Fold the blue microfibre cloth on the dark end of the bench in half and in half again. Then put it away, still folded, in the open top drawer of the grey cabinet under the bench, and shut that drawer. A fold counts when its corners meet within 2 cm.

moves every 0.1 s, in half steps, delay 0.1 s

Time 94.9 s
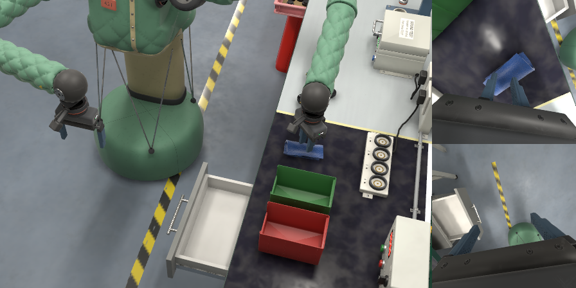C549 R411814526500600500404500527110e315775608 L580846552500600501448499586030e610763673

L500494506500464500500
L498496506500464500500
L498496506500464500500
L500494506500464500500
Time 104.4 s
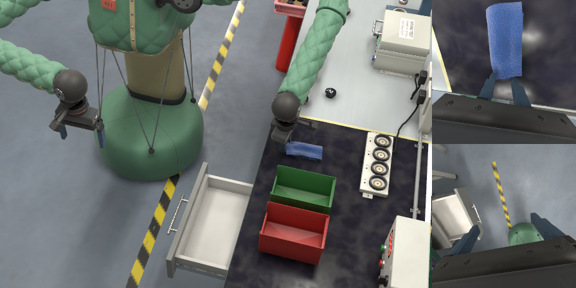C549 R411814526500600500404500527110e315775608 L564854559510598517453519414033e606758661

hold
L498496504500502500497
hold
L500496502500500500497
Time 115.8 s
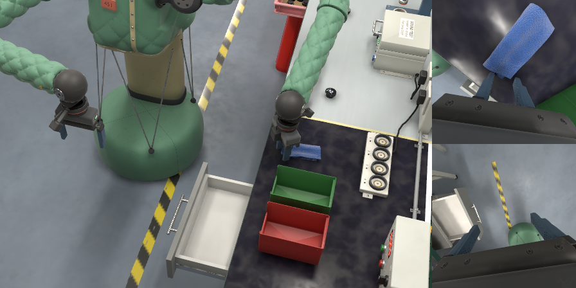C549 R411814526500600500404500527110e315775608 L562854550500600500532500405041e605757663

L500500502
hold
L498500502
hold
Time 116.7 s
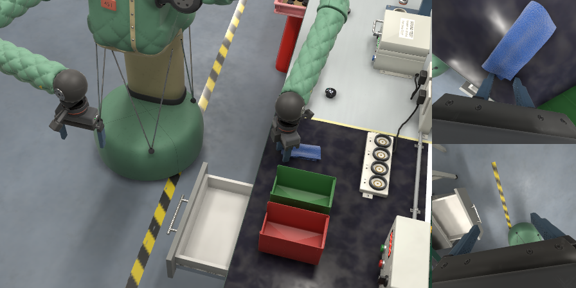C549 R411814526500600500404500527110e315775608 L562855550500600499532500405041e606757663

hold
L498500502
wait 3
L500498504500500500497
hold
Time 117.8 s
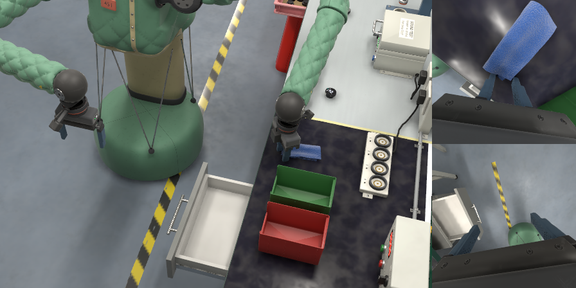C549 R411814526500600500404500527110e315775608 L562855550500600500532500405033e606758662

L498500502500500500497
hold
L500500504500500500497
hold
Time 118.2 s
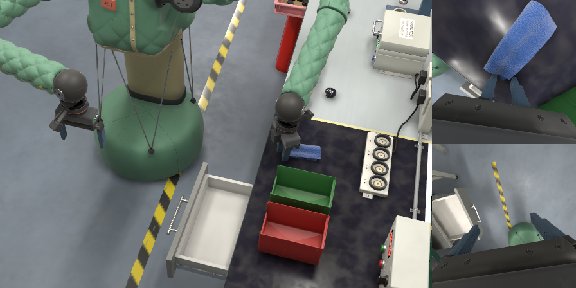C549 R411814526500600500404500527110e315775608 L562855550500600500532500405027e606758662

L500498502498500500497
L498500502
hold
hold
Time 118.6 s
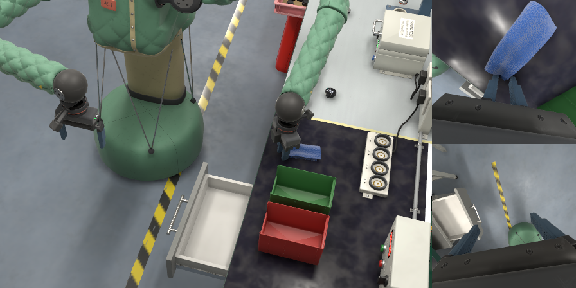C549 R411814526500600500404500527110e315775607 L562855550500600500532500405024e606758662

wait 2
L500484504500502500526
L500472504
L504460500
L510456498
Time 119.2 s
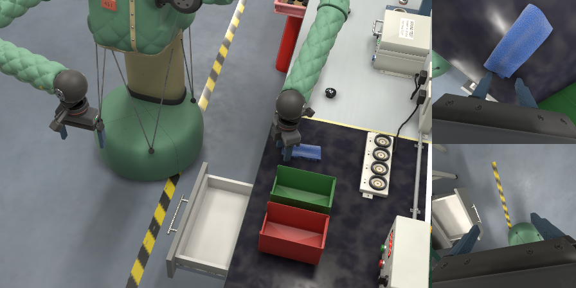C549 R411814526500600500404500527110e315775608 L562851550500600500531500405050e605756663

L512458498
L510470500
L506482500
L502492502
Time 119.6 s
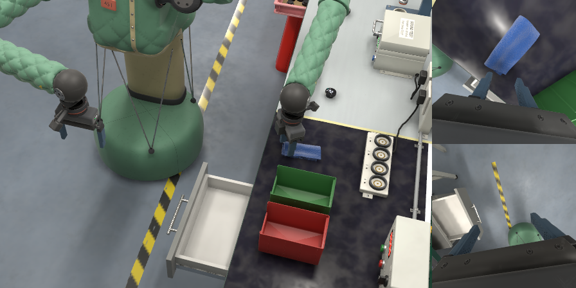C549 R411814526500600500404500527110e315775608 L565845550500600500531500405050e605754665

hold
hold
L506496502500506498478
L514498502502514498500
L524502503502522500500
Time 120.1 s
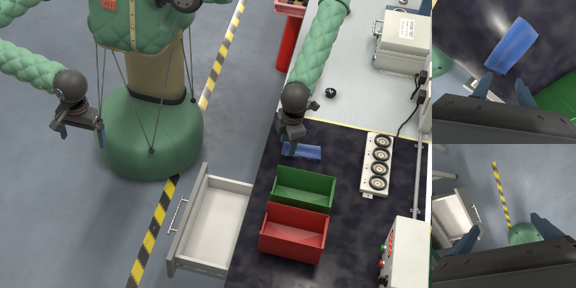C549 R411814526500600500404500527110e315775608 L566845550500600500528500404046e605754665

L530504503502528500500
L534506503504534500500
L536506503504536498500
L534506501504534498500
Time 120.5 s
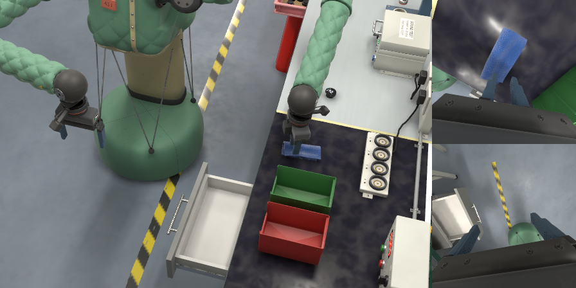C549 R411814526500600500404500527110e315775608 L572847549500600503507503400028e606756666

L530502503504528498500
L522500503502520500500
L514498502502514500500
L506498502
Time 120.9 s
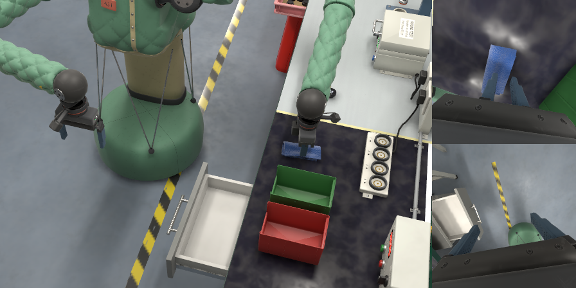C549 R411814526500600500404500527110e315775608 L578848549501600505488505401028e606757666

L502496502500502498500
hold
hold
L498498502
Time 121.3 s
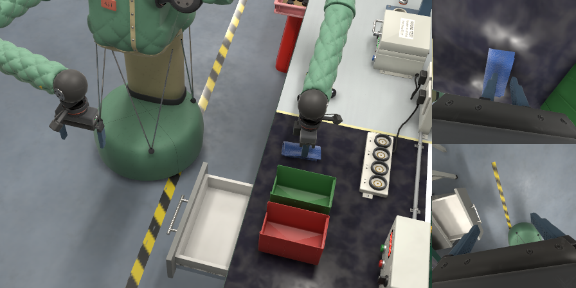C549 R411814526500600500404500527110e315775608 L579849549502600505487505401028e606757666

L498504502
L498510500500500502500
L498512500
L500510502
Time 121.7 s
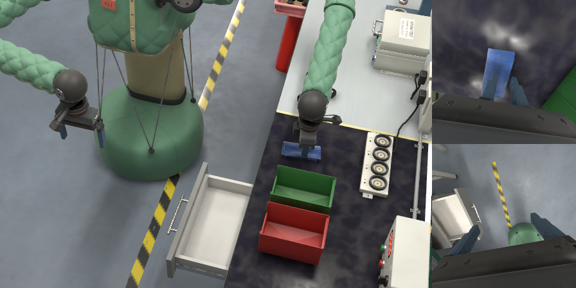C549 R411814526500600500404500527110e315775608 L579850549501600505487505401028e607759665

L498508504
L498504504
L498502504
L500502502
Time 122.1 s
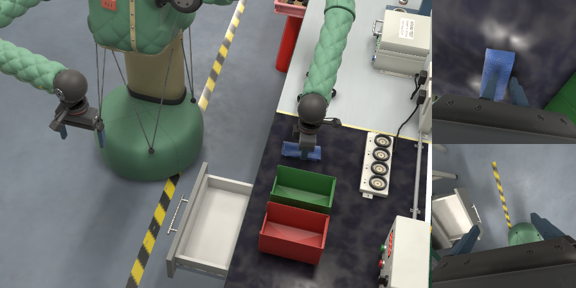C549 R411814526500600500404500527110e315775608 L579853549501600505487505401028e607760665

hold
L500500502
L498498504
hold
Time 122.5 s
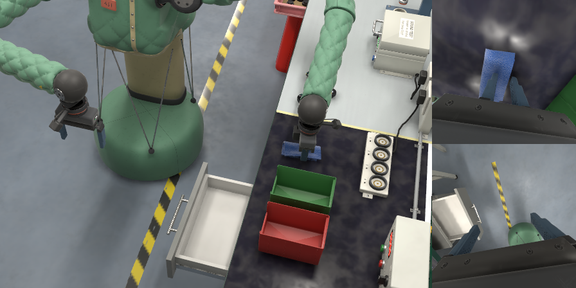C549 R411814526500600500404500527110e315775608 L579854549501600505487505401028e607760664

hold
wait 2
L500498502
L500500502
hold
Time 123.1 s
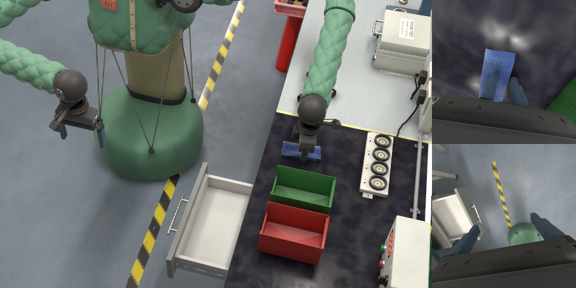C549 R411814526500600500404500527110e315775608 L579854549501600505487505401028e607760664

L498500504
hold
hold
L500496502
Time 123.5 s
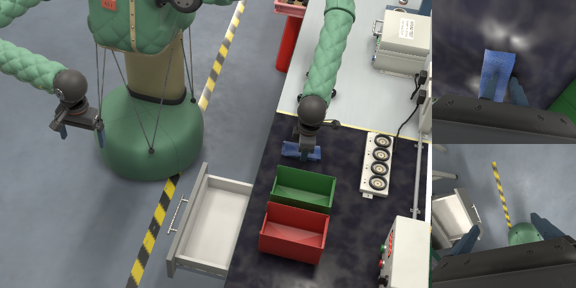C549 R411814526500600500404500527110e315775608 L579854549501600505487505401028e607760664

hold
hold
L498498502
hold
L500500502
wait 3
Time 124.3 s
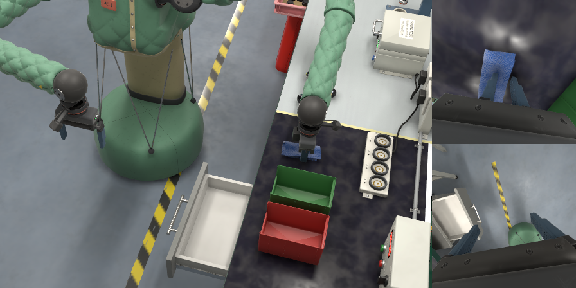C549 R411814526500600500404500527110e315775608 L579855549501600505487506401028e607761664

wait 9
L498498504494502502500
L498498504486502504500
L500498502484500504500
L500498502490500502500
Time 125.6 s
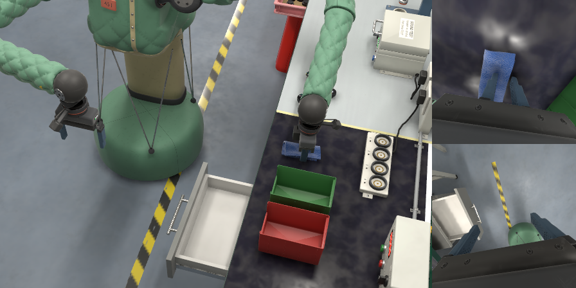C549 R411814526500600500404500527110e315775608 L579854549500600500486500401028e607758667

hold
L498500502
hold
hold
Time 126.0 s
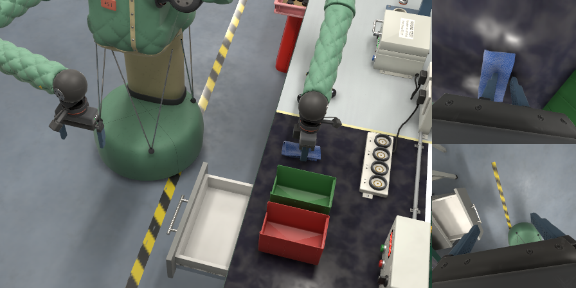C549 R411814526500600500404500527110e315775607 L579854549499600497486497401028e607757668

hold
L498500502498500500497
hold
L500498502500500500500
L500498502500500500497
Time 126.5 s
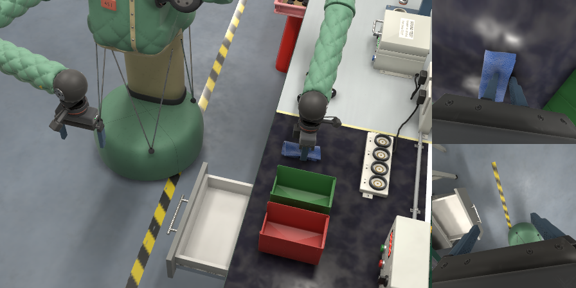C549 R411814526500600500404500527110e315775607 L579854549499600497486497401025e607757668

hold
L498500502498500500497
hold
L498498502500500500497
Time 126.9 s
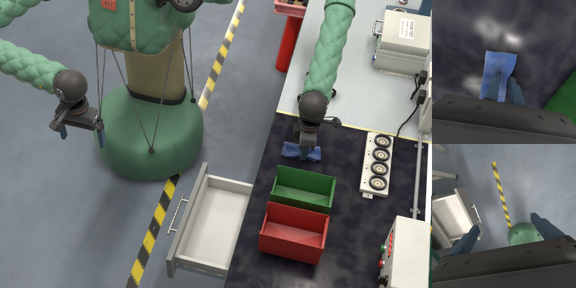C549 R411814526500600500404500527110e315775607 L579854549499600497486497401019e607757668

hold
L498500502500500500497
hold
L500498502498500500497
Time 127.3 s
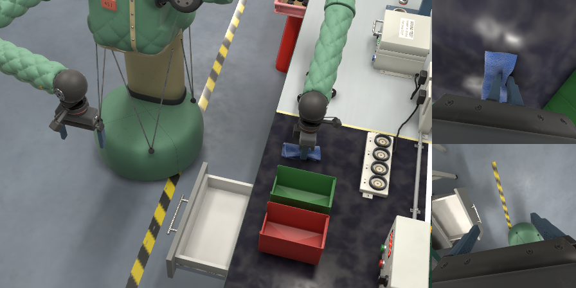C549 R411814526500600500404500527110e315775607 L579854549499600498486497401014e607757668

hold
L498500502500500500497
L498500504
hold
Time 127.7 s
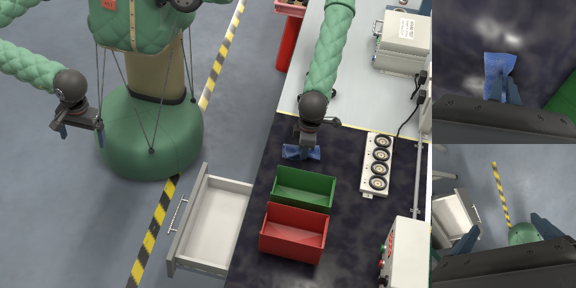C549 R411814526500600500404500527110e315775607 L579854549499600497486497401009e607757668

hold
L498498502498500500497
L498498502498500500507
L500498502500500500507
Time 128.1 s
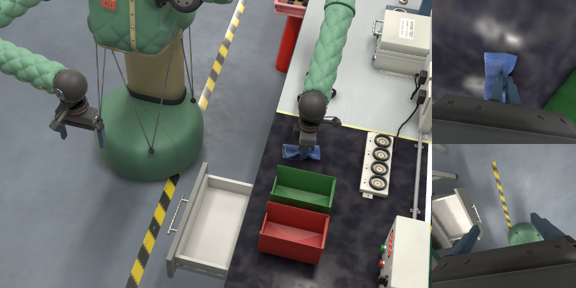C549 R411814526500600500404500527110e315775607 L579854549499600497486497401008e607757668

hold
L498500502500500500507
L498498502498500500507
hold
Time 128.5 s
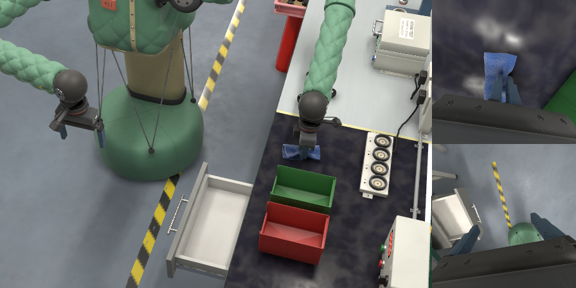C549 R411814526500600500404500527110e315775607 L579854549499600497486497401009e607757668

hold
hold
L498484508502502500500
L498472516504504498500
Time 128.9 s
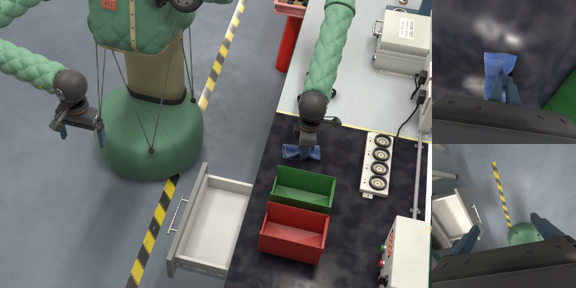C549 R411814526500600500404500527110e315775608 L579853550499600498485498401009e607757668

L497466522504508498500
L495468526504512500500
L495484520502512500500
L494502508500510500500
